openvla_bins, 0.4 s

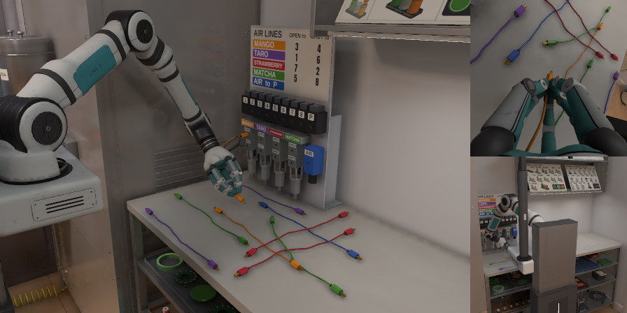R -1 105 1323, 48 84 -23, -85 38 -37, 4, tips 0 -11 148, 11 -3 147, 3 6 145, -7 10 148, -10 -4 148. Base. Camera 594, 0 -95 -32

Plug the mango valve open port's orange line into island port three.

126 95 133 123 85 96 0 128 128 128 128 128 128 128 128 128 128 128 128 128 128 128 128 128 128
